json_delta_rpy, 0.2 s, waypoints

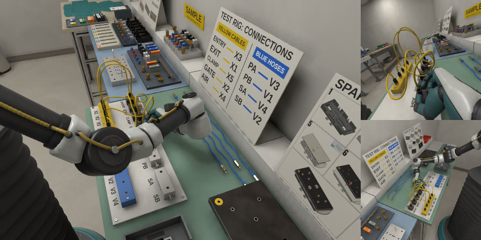R 402 -321 899, -33 74 -59, 87 48 10, 9, tips 17 30 108, 18 64 108, 7 43 73, -10 40 64, -21 39 58. Base. Camera -165 -668 1480, 72 27 -64, 35 -94 0

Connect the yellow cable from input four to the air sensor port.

{"arm": {"position": {"x": 9.0, "y": -21.5, "z": 11.3}, "rotation": {"roll": 0.5, "pitch": -0.2, "yaw": -0.5}, "grip": 0.11, "thumb": {"thumb_x": -0.3, "thumb_y": -1.3, "thumb_z": -1.5}, "index": {"index_x": 0.4, "index_y": 0.6, "index_z": -0.6}, "middle": {"middle_x": 0.0, "middle_y": 0.0, "middle_z": 1.0}, "ring": {"ring_x": 0.0, "ring_y": 0.0, "ring_z": 2.0}, "little": {"little_x": 0.4, "little_y": 0.2, "little_z": 0.7}}, "base": {"forward": 0.0, "left": -0.1, "turn_left": 0.0}}
